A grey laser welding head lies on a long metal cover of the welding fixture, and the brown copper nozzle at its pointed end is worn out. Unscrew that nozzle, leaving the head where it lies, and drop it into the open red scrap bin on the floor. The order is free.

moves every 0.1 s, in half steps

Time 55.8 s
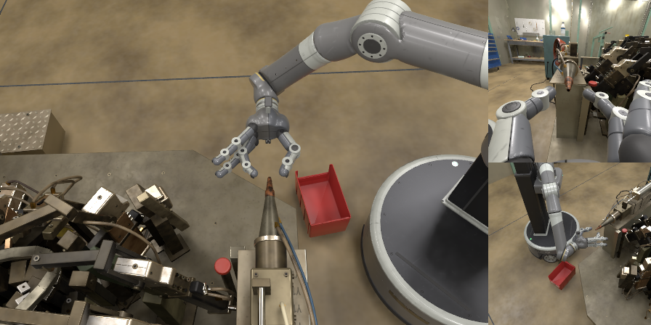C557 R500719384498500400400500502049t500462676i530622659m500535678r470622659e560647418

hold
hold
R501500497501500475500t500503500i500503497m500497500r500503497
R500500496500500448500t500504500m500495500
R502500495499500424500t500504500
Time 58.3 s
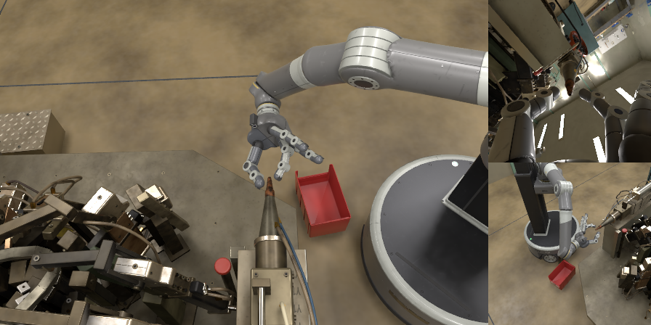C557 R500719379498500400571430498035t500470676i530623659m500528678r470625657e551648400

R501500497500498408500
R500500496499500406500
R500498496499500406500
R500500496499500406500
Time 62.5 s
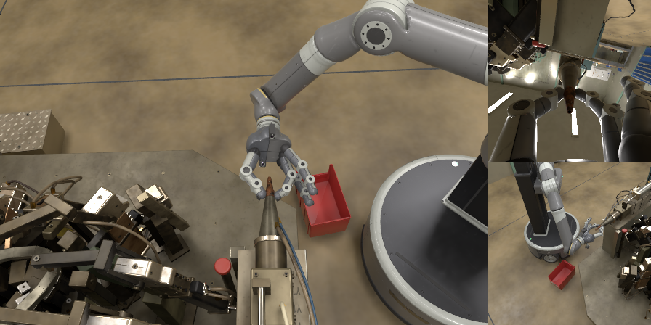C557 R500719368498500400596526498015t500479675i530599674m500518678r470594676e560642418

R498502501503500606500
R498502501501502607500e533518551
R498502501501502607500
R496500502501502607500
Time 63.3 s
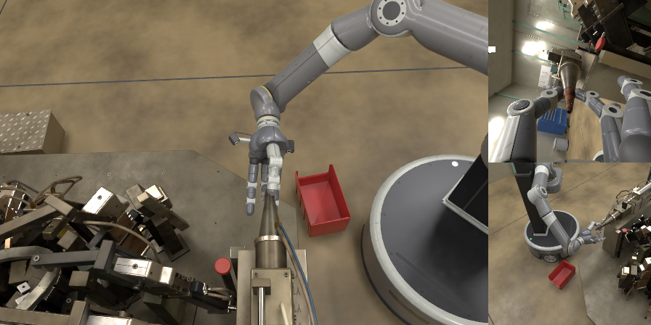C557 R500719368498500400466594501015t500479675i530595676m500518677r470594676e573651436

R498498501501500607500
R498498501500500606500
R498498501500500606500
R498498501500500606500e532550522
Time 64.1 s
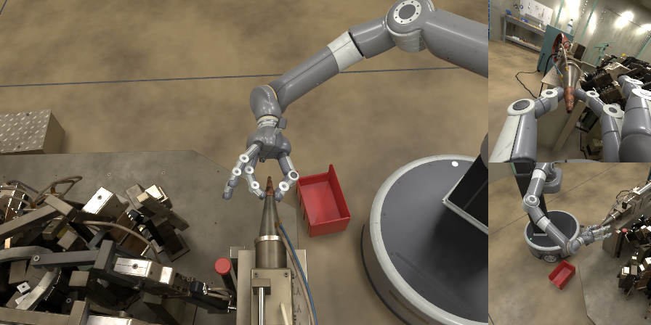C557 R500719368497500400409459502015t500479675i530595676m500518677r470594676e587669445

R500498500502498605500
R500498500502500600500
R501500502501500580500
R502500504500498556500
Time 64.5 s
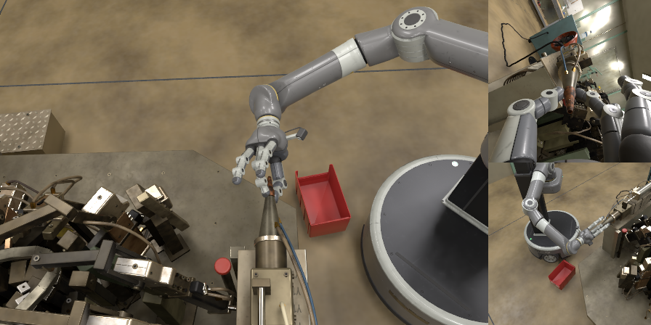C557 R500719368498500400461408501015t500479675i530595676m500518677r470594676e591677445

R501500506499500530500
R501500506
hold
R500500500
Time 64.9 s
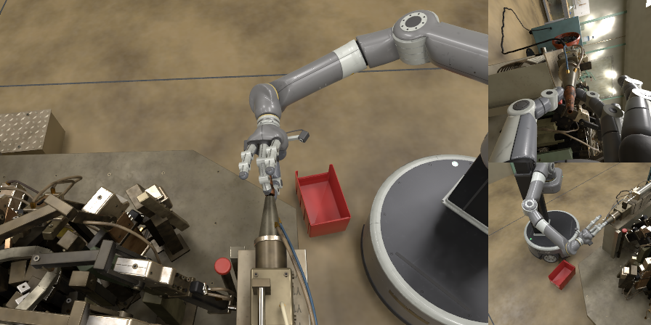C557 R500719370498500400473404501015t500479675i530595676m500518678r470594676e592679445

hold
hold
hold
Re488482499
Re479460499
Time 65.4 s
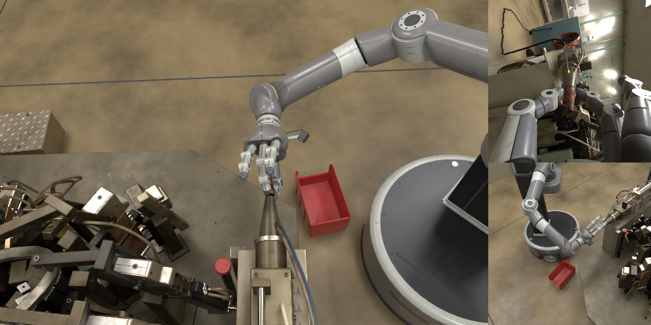C557 R500719370498499400473404501015t500479675i530595676m500518678r470594676e591677445

Re474450498
Re472452494
Re473454491
Re471456488
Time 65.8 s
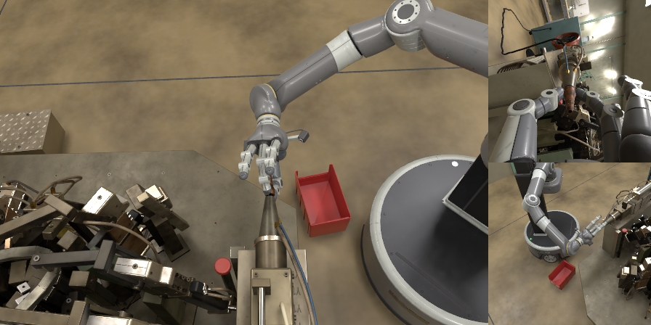C557 R500719370498499400473404501015t500479675i530595676m500518677r470594676e585666444

Re472456485
Re468458481
Re468458478
Re470464477
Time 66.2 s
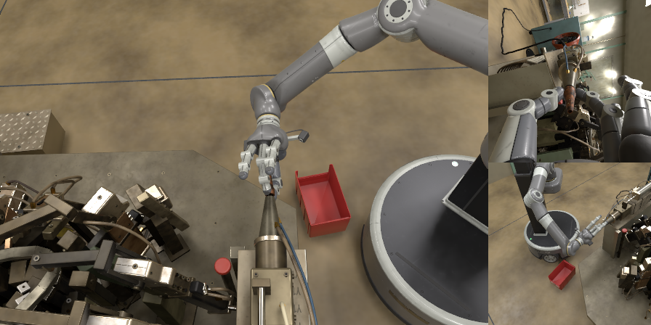C557 R500719370498499400473404501015t500479675i530595676m500518678r470594676e578657440

Re472468476
Re470470473
hold
hold
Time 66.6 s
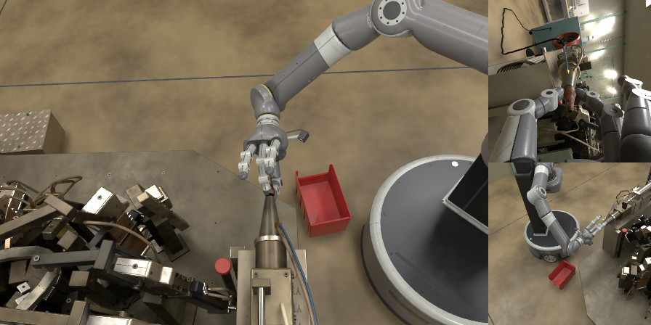C557 R500719370498499400473404501015t500479675i530595676m500518677r470594676e573651436

hold
R501500515
R503502528502502499500
R506506533506508495500
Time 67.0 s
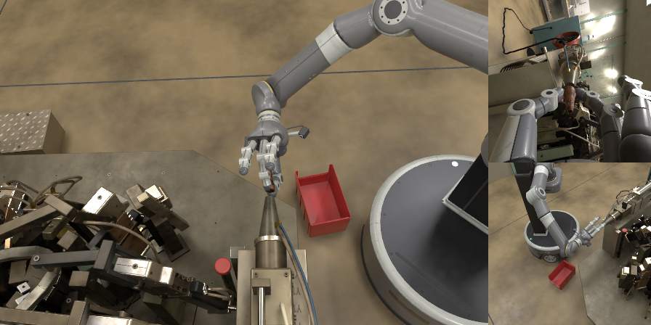C557 R500720374496501400472404500015t500479675i530595676m500518677r470594676e574651437

R509506531511514490500
R514510536513522486500e488416481
R519516542516526483500e489408479
R520520544519528481500e513424500
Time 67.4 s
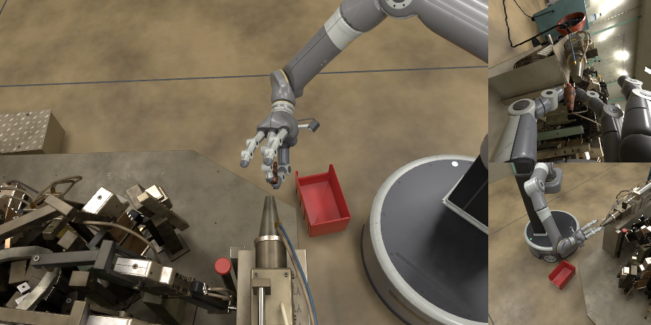C557 R503722380483510402462407497015t500479675i530595676m500518678r470594676e575637436

R526526547518528482500
R528534542519526484500
R532536540519526484500
R534538541518528482500
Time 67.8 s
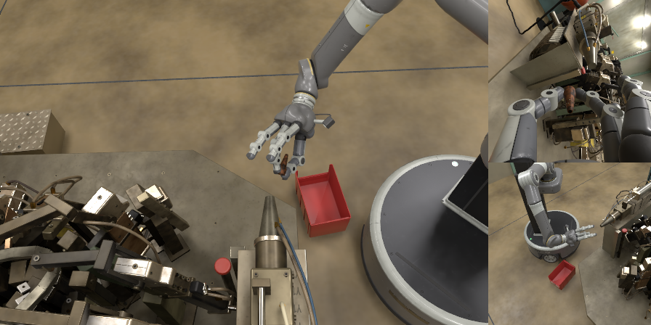C557 R510731391463528411448415495015t500479675i530595676m500518678r470594676e581626439

R535544538519526481500t500529485i500499500m500455474
R536548540519526481500e503464489
R538550539518526482500e501470488
R539554536519526484500e506476495
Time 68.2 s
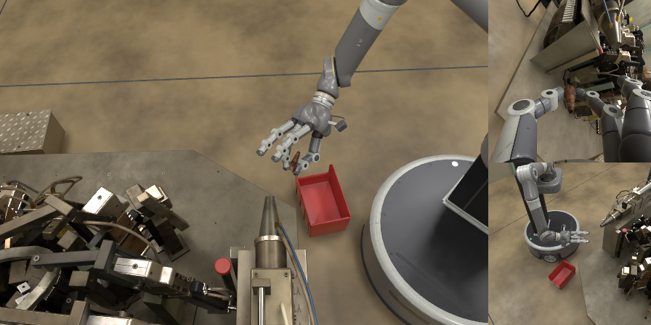C557 R517742400452545425435424496015t500479675i530594676m500518678r470594676e583619438

R538560535520528483500
R538562535519528481500
R540564534518526482500
R541566533518526482500
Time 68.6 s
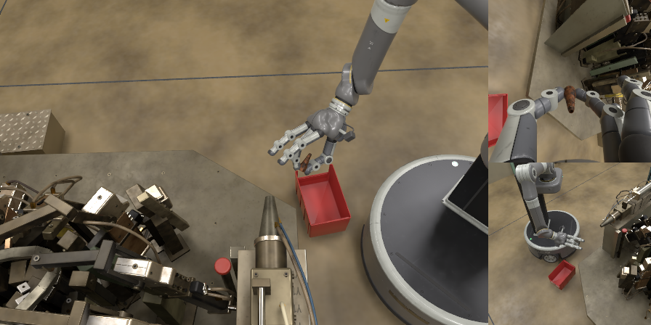C557 R526757409445561443425434501015t500480675i530594676m500518678r470594676e584618438

R541568531519528481500
R540572529520528483500
R539574527520526483500
R537576528519528481500
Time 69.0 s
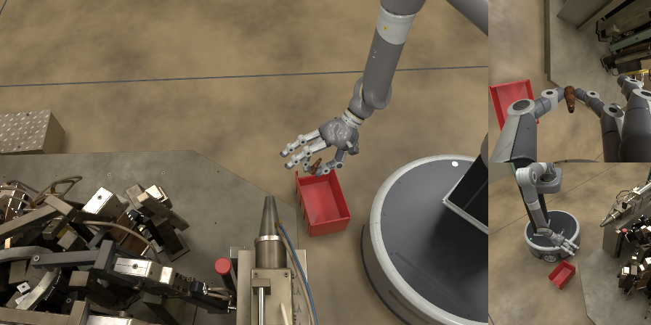C557 R535773416445575464418444509015t500480675i530594676m500518678r470594676e584622440

R535578525518528482500e450536469
R533580521518528482500e416544433
R529582521519528481500e394554399
R527582522522526482500e392564378
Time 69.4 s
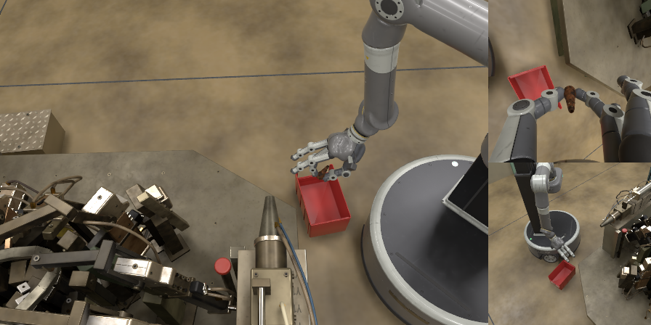C557 R543792421451586485413454521015t500480675i530594676m500518678r470594676e569632428

R524582521522526482500e404582365
R521582519520528483500e416588354
R515584517520528483500
R513584516520528483500e453600347
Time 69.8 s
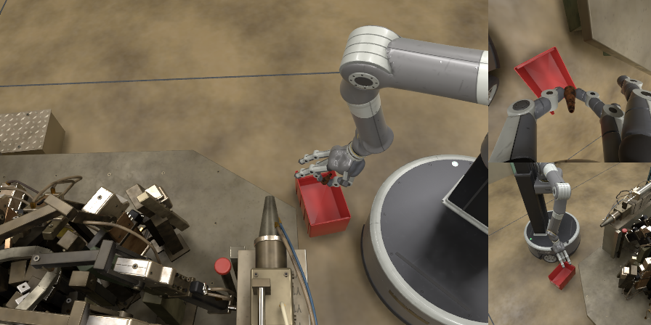C557 R547808426461592503413462531015t500480675i530594676m500518678r470594676e552651403

R512588514520526483500e467614335
R505590511517518489500
R505594511511512495500
R500586509505506497500
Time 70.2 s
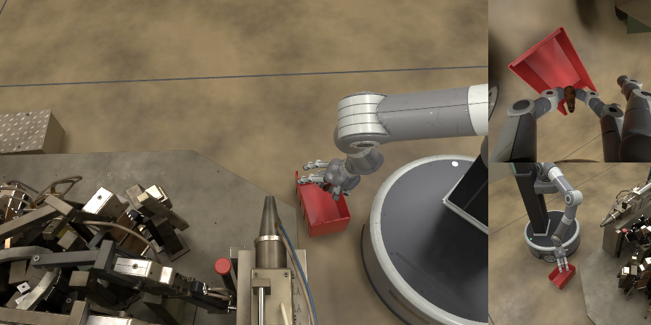C557 R551831430472594518415467541015t500480674i530594676m500518678r470594676e549673382

R497574504e521568501
R496556502e518548513
R496538502e514530518
R496518500e507514510
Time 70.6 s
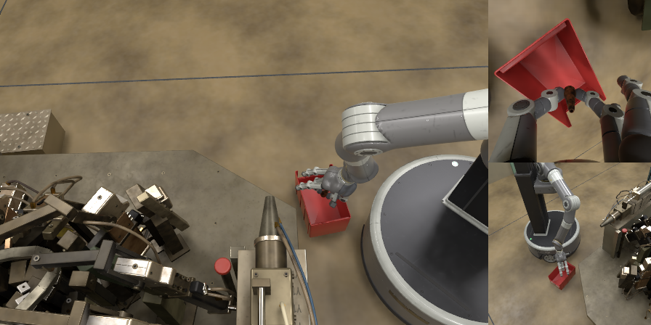C557 R550842431472594519415466541015t500480674i530594676m500518678r470594676e553684384

R499506498e502504504
hold
hold
hold
hold
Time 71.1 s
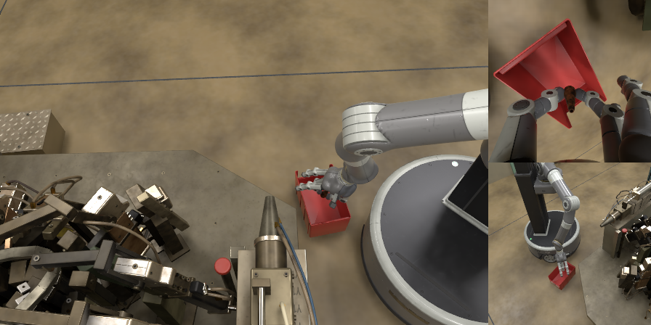C557 R550842430472594519415466541015t500480674i530594676m500518678r470594676e554685385

R500496500t500515494m500475489e499502489
R500494500t500501500m500499500e498500487
R500494500t500498500m500501500e497498490
R501492502t500497500m500502500
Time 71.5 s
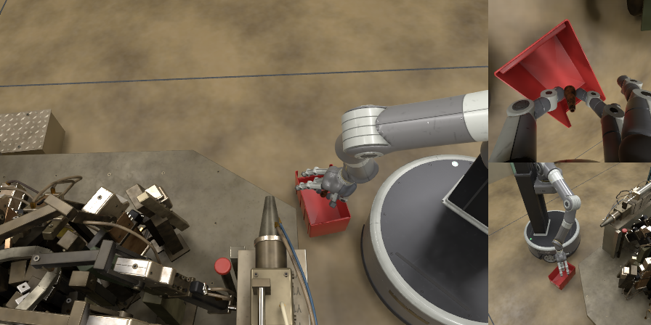C557 R550841430472594519415466541020t500478675i530594676m500521679r470594676e553685383

R502490499t500496499m500502499
R504486498t500492500i500509496m500509499r500509496e495494482
R504478498t500482501i500519490m500517500r500519490e494492467
R503468496t500476501i500518490m500523500r500520489e492486462
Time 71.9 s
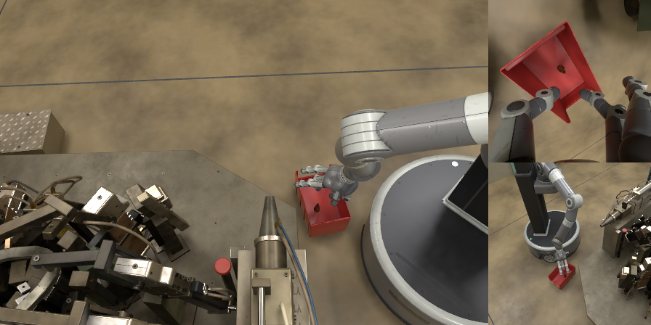C557 R551837430472594519415466541041t500467675i530606670m500532678r470607671e552683379

R503454496t500481501i500516490m500518500r500517489
R505442497i500513490m500511500r500512490
R507432496i500511492r500509492
R508428494i500508494r500507494e484436490
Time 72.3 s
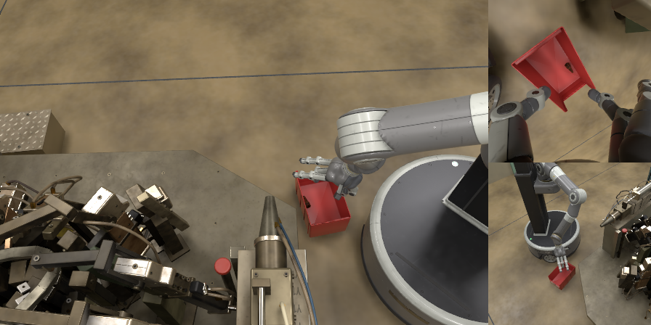C557 R552823429471594519415466541070t500452676i530622659m500546678r470621659e549674373

R509430495e486434494
R507438496t500499500i500501499e490444498
R504454495
R504470498
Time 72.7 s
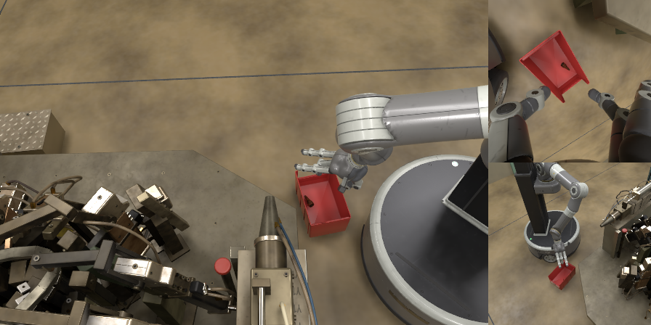C557 R553811428471594519415466541071t500452676i530623659m500546678r470625657e546662372

R502484499i500502498
hold
hold
Ri500503497
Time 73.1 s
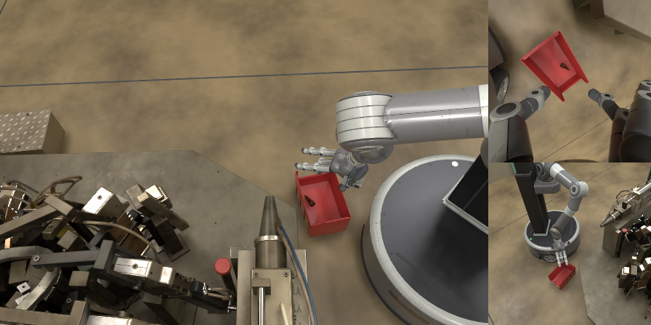C557 R553810428472594519415466541071t500452676i530623659m500546678r470625657e546660371

hold
hold
hold
hold
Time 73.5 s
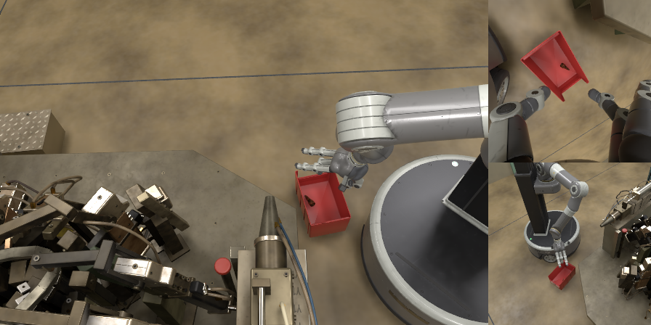C557 R553810428472594519415466541071t500452676i530622659m500546678r470625657e546660371

hold
hold
hold
hold
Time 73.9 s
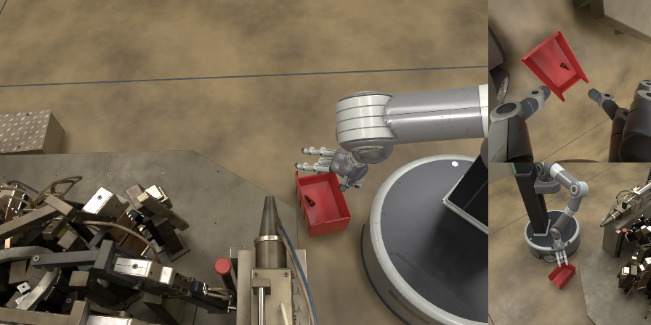C557 R553810428472594519415466541071t500452676i530622659m500546678r470625657e546660371

done
